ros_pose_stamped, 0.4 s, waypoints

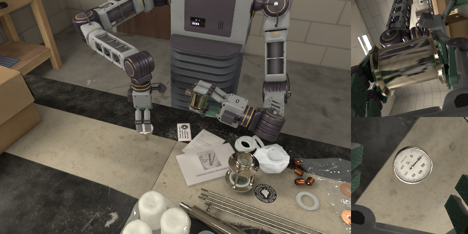R 566 -103 844, 1 0 -100, 93 38 1, 112. L 552 92 992, -9 -99 15, 0 -15 -99, 64. Camera 1214 254 1515, -70 -25 -67, -34 94 0
right_pose: {position: {x: 0.5656, y: -0.1025, z: 0.8441}, orientation: {x: 0.558, y: 0.830, z: 0.002, w: 0.002}}
right_gripper: {position: 0.1120}
left_pose: {position: {x: 0.5525, y: 0.0922, z: 0.9917}, orientation: {x: -0.034, y: -0.653, z: 0.756, w: 0.031}}
left_gripper: {position: 0.0636}

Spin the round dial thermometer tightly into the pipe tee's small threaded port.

right_pose: {position: {x: 0.5692, y: -0.1001, z: 0.8110}, orientation: {x: 0.558, y: 0.830, z: 0.002, w: 0.002}}
right_gripper: {position: 0.0772}
left_pose: {position: {x: 0.5526, y: 0.0921, z: 0.9924}, orientation: {x: -0.033, y: -0.653, z: 0.756, w: 0.032}}
left_gripper: {position: 0.0540}
